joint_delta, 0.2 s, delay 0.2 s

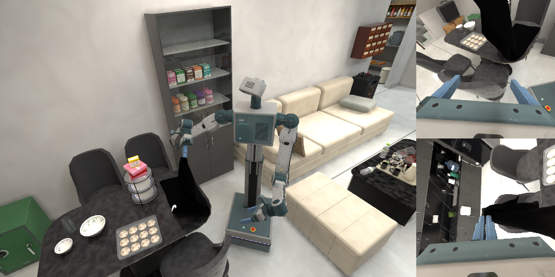R joints 36 57 131 61 -89 90, 550 -363 1393, 81 18 -56, -39 -54 -74, 3. L joints 35 -5 78 54 -102 -90, 665 27 1099, 1 -83 -56, -94 19 -29, 110. Torso joints 915. Camera 1448 114 2162, -79 -28 -55, -28 96 -8

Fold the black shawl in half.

R510400479453455458499 L500501499501501499500
